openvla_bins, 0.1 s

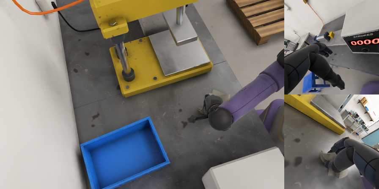R 257 59 901, 11 42 90, 16 -90 40, 11, tips 18 24 105, 26 50 105, 7 50 105. L 528 222 546, 14 39 91, 47 -84 28, 83, tips 17 11 104, 26 -92 107, 7 -92 107. Camera 868, -11 -45 -89

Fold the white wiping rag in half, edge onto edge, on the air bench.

128 128 128 129 128 128 74 128 126 128 128 132 128 128 131 128 128 128 128 128 128 128 255 128 128 128 128 128 128 128 128 128
